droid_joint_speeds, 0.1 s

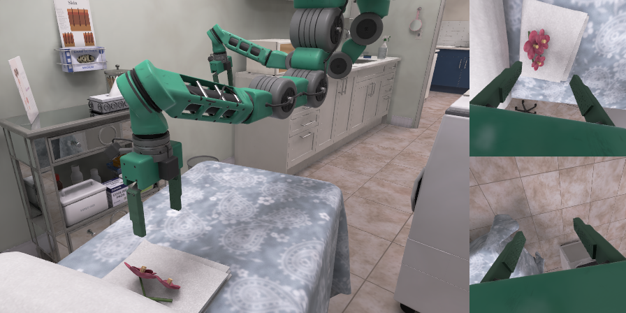R joints -18 31 48 31 106 150 131, 586 -99 243, 0 -21 -98, 0 -98 21, 92. L joints 86 16 61 30 130 135 50, 40 814 183, 0 -1 -100, 12 -99 1, 93. Torso joints 309. Base. Camera -399 1174 528, 54 -75 -37, -81 -59 1

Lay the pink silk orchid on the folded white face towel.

[0.01, 0.01, 0.00, 0.00, 0.00, -0.01, -0.01, 0.11, 0.11, 0.58, -0.53, -0.23, 0.16, -0.27, 0.09, 0.11, 0.001, 0.000, 0.000, 0.00]
